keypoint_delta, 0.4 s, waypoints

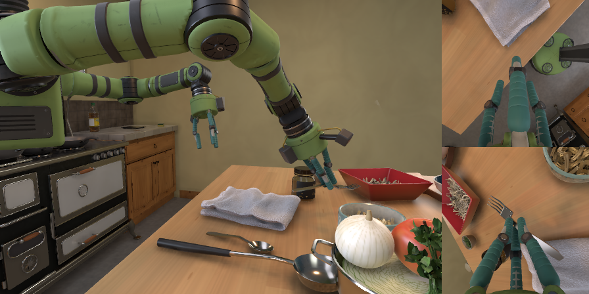R 254 186 658, 52 85 10, -24 26 -93, 10. L -35 122 869, 15 93 -34, -60 -19 -78, 51. Camera 271, 0 15 99, 100 0 0

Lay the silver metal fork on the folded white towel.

R361504530498502485501497504 L499500500498499497504501504
